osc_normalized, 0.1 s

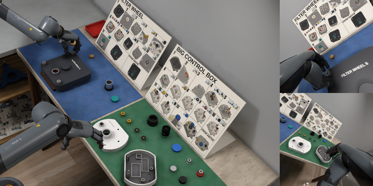R 465 -317 1096, 0 0 -100, 100 0 0, 96, tips 17 -13 122, 29 106 123, 6 107 125, -18 107 121. L 587 370 928, -1 0 -100, -92 -39 0, 29, tips 16 -24 124, 26 -70 124, 6 -70 124, -13 -40 67. Base. Camera 291 -1117 2180, 30 64 -71, 93 -35 8

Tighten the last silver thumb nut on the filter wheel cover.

[0.000, 0.000, 0.000, 0.000, 0.000, 0.000, -1.00, 0.000, 0.000, 0.000, 0.000, 0.000, 0.000, 0.000, 0.000, 0.000, 0.000, 0.000, 0.000, -0.001, -0.003, -0.001, -0.002, 0.001, 0.239, 0.40, 0.000, 0.000, 0.000, 0.000, 0.000, 0.000, 0.000, 0.000, 0.000, 0.000, 0.000, 0.000, 0.000, 0.000, 0.000]
